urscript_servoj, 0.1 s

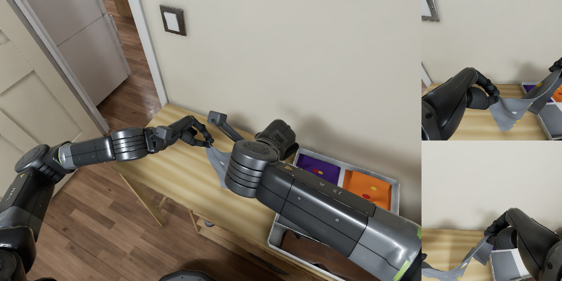R joints 124 29 -108 113 60 -76 119, 522 -64 1146, 35 23 -91, 88 -41 23, 0, tips 14 39 125, 25 50 126, 5 49 127, -10 43 56, -22 42 51. L joints 61 47 -53 125 39 -68 96, 502 89 1079, 27 -64 -72, -96 -25 -14, 0, tips 15 -38 125, 25 -49 125, 8 -53 127, -10 -43 56, -22 -42 51. Torso joints 311. Base. Camera 182 -123 1613, 50 31 -81, 47 -88 -5
servoj([2.1619, 0.5143, -1.8802, 1.9751, 1.0479, -1.3317, 2.0798]) # right
rq_move(255) # right
set_thumb([0.014, 0.039, 0.125]) # right
set_index([0.025, 0.050, 0.126]) # right
set_middle([0.005, 0.049, 0.127]) # right
set_ring([-0.010, 0.043, 0.056]) # right
set_little([-0.022, 0.042, 0.051]) # right
servoj([1.0714, 0.8206, -0.9219, 2.1736, 0.6795, -1.1806, 1.6779]) # left
rq_move(255) # left
set_thumb([0.015, -0.038, 0.125]) # left
set_index([0.025, -0.049, 0.125]) # left
set_middle([0.008, -0.053, 0.127]) # left
set_ring([-0.010, -0.043, 0.056]) # left
set_little([-0.022, -0.042, 0.051]) # left
set_torso([0.311])
set_base([0.000, 0.000, 0.0000])

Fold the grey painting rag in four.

servoj([2.1339, 0.5976, -1.8788, 2.0263, 0.9971, -1.2231, 2.0105]) # right
set_thumb([0.017, 0.057, 0.119]) # right
set_index([0.022, 0.042, 0.123]) # right
set_middle([0.005, 0.040, 0.121]) # right
set_ring([-0.011, 0.043, 0.056]) # right
set_little([-0.021, 0.041, 0.051]) # right
servoj([1.1483, 0.8181, -0.9457, 2.1552, 0.7396, -1.2273, 1.5571]) # left
set_thumb([0.016, -0.058, 0.118]) # left
set_index([0.022, -0.041, 0.122]) # left
set_middle([0.006, -0.043, 0.121]) # left
set_little([-0.021, -0.042, 0.052]) # left
set_base([0.000, 0.000, -0.0002])
